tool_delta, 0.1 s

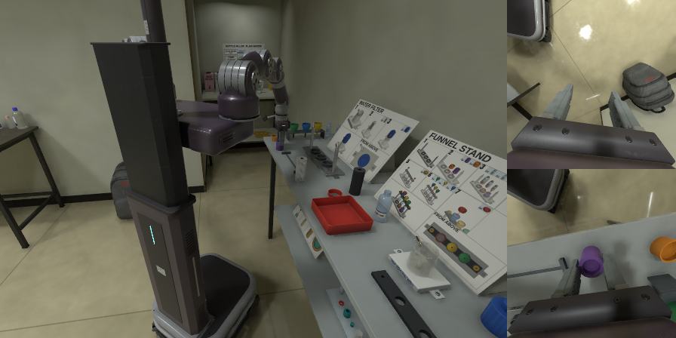R 149 486 1263, 1 100 0, -15 0 99, 42. L -636 460 1367, 0 100 0, -85 0 53, 66. Base. Camera 533, 0 46 89, 100 0 0

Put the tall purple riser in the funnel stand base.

R496495482500500500491 L500500500500500500500
